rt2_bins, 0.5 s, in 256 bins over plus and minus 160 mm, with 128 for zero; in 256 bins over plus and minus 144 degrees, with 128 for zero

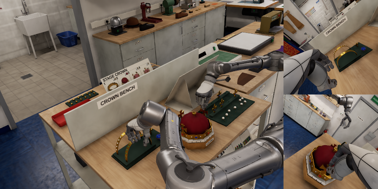R 593 -60 1007, -2 12 -99, -1 99 13, 0, tips 18 46 132, 18 58 133, 7 48 68, -11 46 60. L 569 425 1101, 0 0 -100, -100 0 0, 34, tips 14 -26 134, 25 -75 135, 7 -75 135, -11 -76 131. Base. Camera -81 898 1797, 68 -53 -50, -66 -74 -11

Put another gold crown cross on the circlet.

0 128 128 121 128 128 128 255 128 128 129 128 128 128 128 128 128 128 128 128 128 128 128 128 128 128 172 128 128 128 128 128 128 128 128 128 128 128 128 128 128 128
